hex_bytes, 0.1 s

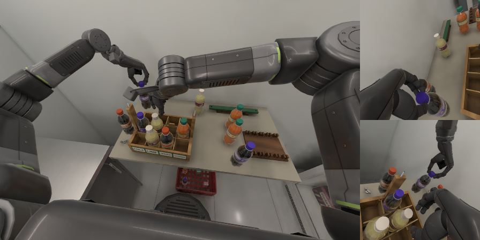R -86 343 340, -3 100 1, -50 -2 87, 34, tips 15 22 124, 24 71 126, 6 71 125, -10 40 65, -22 39 59. L -192 340 522, 0 100 0, -81 1 -58, 20, tips 15 -30 124, 23 -64 125, 6 -64 125, -10 -42 56, -22 -41 51. Head 7 50. Camera 1484, 0 77 64, 100 0 0

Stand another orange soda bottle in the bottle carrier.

72D74177F8077F5801A3D8008008008008008008008008008008008008008008008E68337617F57F886CF3B800800800800800800800800800800800800800800800800800
